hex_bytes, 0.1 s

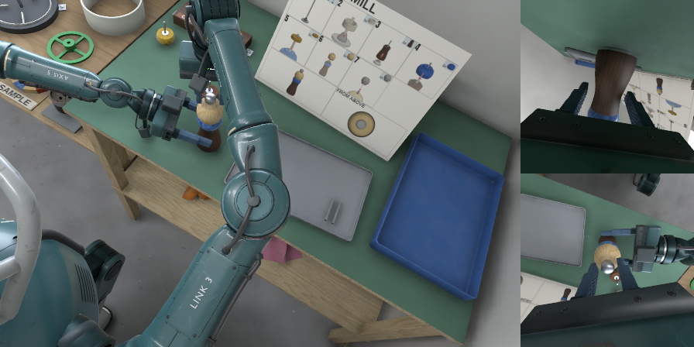R -12 585 460, 0 100 0, -100 0 -2, 35. L -10 696 459, 96 24 -17, 17 0 99, 66. Base. Camera 762, 13 88 45, 99 -15 0

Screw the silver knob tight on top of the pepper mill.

800800800800800800AF78007FF8007F38007FC653800800800
